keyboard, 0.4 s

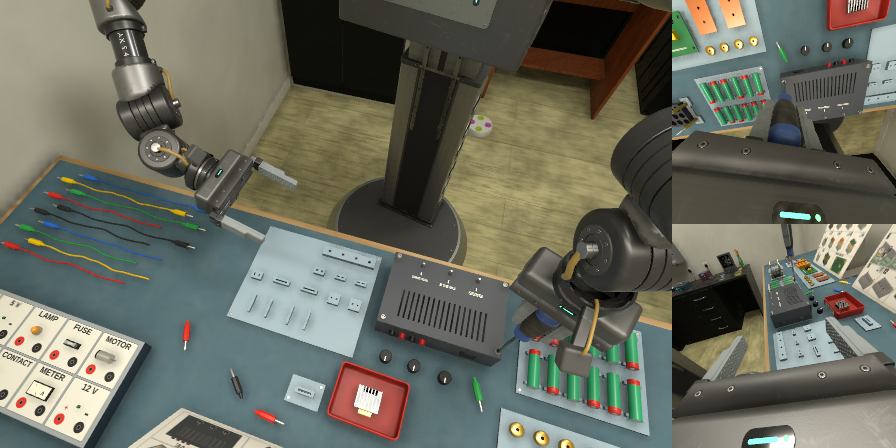R -114 551 372, 89 25 -38, -40 0 -92, 110. L 253 503 154, 0 100 0, -75 1 67, 29. Base. Camera 719, -1 85 53, 100 2 0

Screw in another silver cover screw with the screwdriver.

L> e43 x29
